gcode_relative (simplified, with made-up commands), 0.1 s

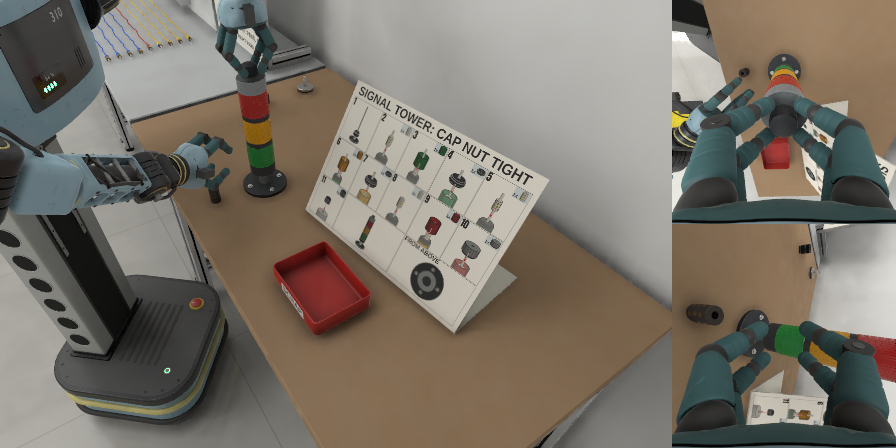R 368 33 121, 21 88 -43, 15 41 90, 30, tips 18 -23 131, 19 23 131, -19 23 131, -19 -23 131. L 437 110 296, 0 0 -100, 80 61 -1, 18, tips 19 17 131, 19 -17 131, -19 -17 131, -19 18 131. Base. Camera 724 -711 691, -10 71 -70, 99 14 0

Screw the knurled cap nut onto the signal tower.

T1 G91 G1 X-1.7 Y0.7 Z0.2 A-1.9 B-2.8 C2.6 S30.0
T2 G91 G1 X0.0 Y0.0 Z0.0 A0.0 B-0.1 C11.3 S16.6
T2 M100 (thumb) 0.3 -2.1 0.0
T2 M100 (index) 0.0 2.4 0.0
T2 M100 (middle) 0.0 2.9 0.1
T2 M100 (ring) 0.0 -2.3 0.1
